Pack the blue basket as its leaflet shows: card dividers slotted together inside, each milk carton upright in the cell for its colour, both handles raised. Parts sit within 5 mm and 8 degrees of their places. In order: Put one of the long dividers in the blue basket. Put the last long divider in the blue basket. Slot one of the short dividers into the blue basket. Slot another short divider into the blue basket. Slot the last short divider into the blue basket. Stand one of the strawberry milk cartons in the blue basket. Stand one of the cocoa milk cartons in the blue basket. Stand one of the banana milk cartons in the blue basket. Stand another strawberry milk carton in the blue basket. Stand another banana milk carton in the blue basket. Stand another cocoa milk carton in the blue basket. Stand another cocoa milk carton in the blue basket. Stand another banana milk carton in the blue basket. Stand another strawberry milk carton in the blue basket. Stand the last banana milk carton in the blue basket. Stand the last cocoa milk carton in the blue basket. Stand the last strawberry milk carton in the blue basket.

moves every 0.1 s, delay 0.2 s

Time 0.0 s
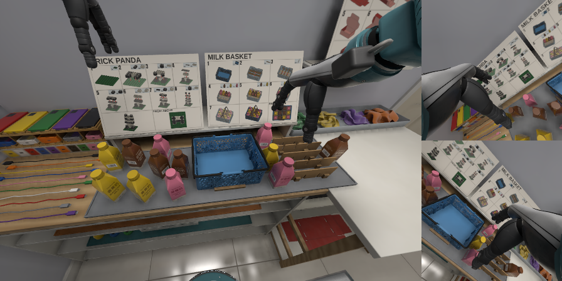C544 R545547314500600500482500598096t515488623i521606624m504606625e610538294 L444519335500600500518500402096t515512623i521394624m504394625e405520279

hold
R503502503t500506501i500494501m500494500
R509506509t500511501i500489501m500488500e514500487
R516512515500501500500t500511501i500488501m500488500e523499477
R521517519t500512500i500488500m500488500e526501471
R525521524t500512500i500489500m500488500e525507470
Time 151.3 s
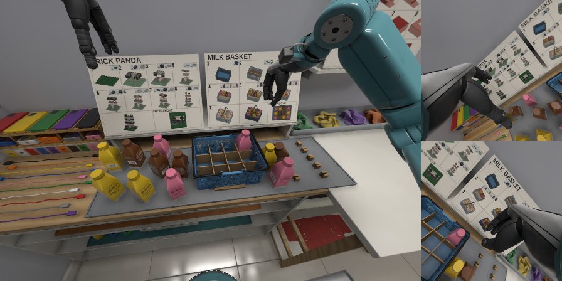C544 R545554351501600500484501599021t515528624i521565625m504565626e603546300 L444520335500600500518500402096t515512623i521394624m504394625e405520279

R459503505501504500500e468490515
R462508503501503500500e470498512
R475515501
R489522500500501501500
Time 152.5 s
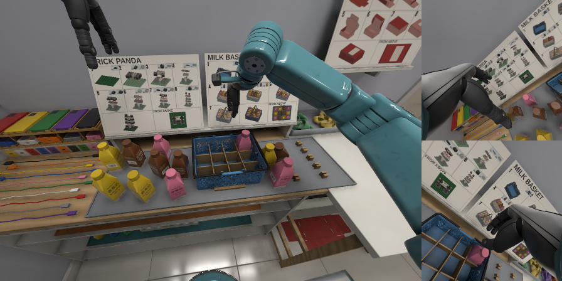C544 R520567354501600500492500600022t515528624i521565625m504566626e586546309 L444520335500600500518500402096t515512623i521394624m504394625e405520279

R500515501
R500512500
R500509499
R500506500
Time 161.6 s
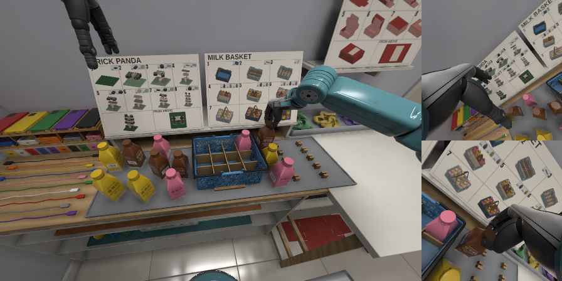C544 R559586362500600500493500600022t516527624i521565625m504564626e616549289 L444520335500600500518500402096t515512623i521394624m504394625e405520279

hold
R500495500
R500490500
R500484501
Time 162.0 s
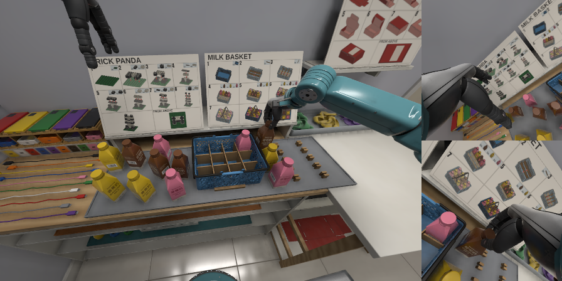C544 R559586362500600500493500600022t516527624i521565625m504564626e615549289 L444520335500600500518500402096t515512623i521394624m504394625e405520279

R499479501
R499475499
R499474498
R500473498
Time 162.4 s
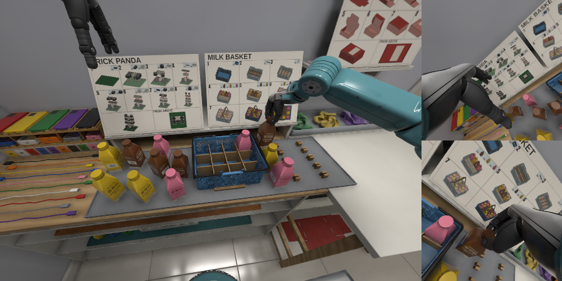C544 R559580362500600500493500600022t516527624i521565625m504564626e615547290 L444520335500600500518500402096t515512623i521394624m504394625e405520279

R501473500
R501472500
R500472500
R500476500
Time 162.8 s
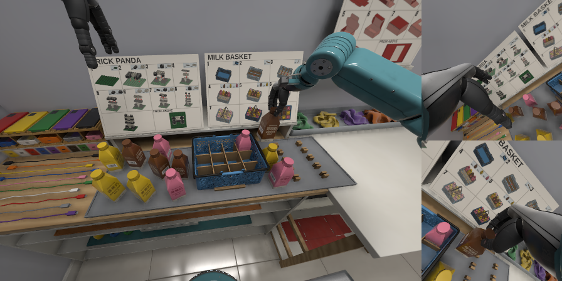C544 R559569362500600500493500600022t516527624i521565625m503564626e614543291 L444520335500600500518500402096t515512623i521394624m504394625e405520279

R500480501
R500485501t502529489
R500489501
R500493500
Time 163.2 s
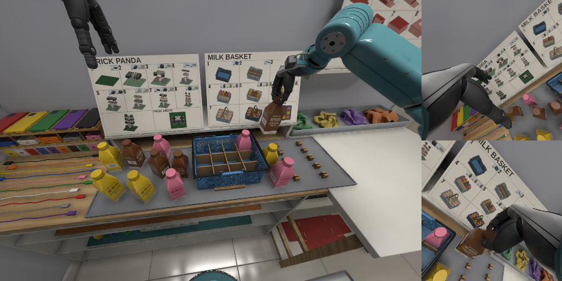C544 R559559362500600500493500600022t516527624i521565625m503564626e612540293 L444520335500600500518500402096t515512623i521394624m504394625e405520279

hold
R500499500
hold
hold
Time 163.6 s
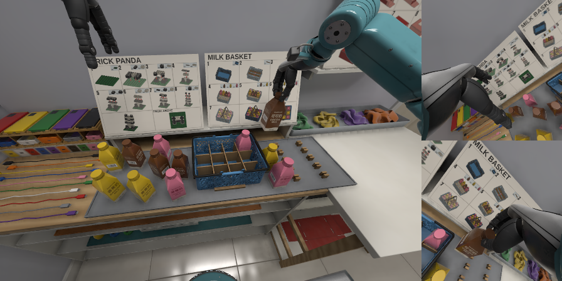C544 R559556362500600500493500600022t516527624i521565625m503564626e611539294 L444520335500600500518500402096t515512623i521394624m504394625e405520279

R496499499
R491499498
R485500497
R482500495501500500500e494496505
R478499494
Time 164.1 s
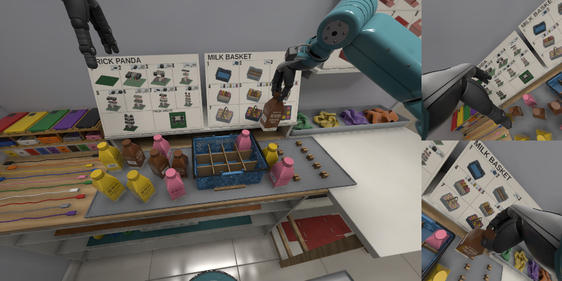C544 R557556362500600500493500600022t516527624i521565625m503564626e610539295 L444520335500600500518500402096t515512623i521394624m504394625e405520279

R476497494501499499500
R475498494
R476499495t501528490m501485493
R476499495
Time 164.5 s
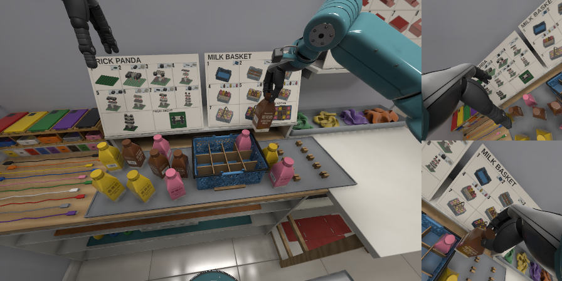C544 R549556360500600502492498600022t516527624i521565625m503564626e606537298 L444520335500600500518500402096t515512623i521394624m504394625e405520279

R476499495500499500500
R476499494501499500500
R476499494
R476500494501499499500
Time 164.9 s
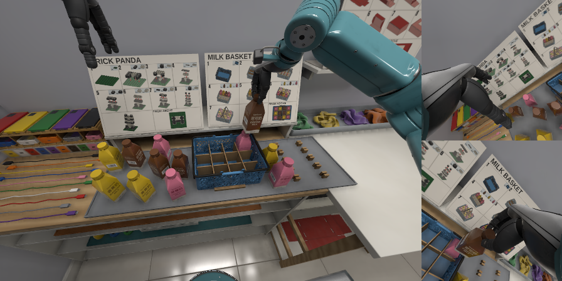C544 R538556358501600502491498600022t515527624i521564625m503564626e600537302 L444520335500600500518500402096t515512623i521394624m504394625e405520279

R475500494
R476501494
R478503495e485496506
R484508497
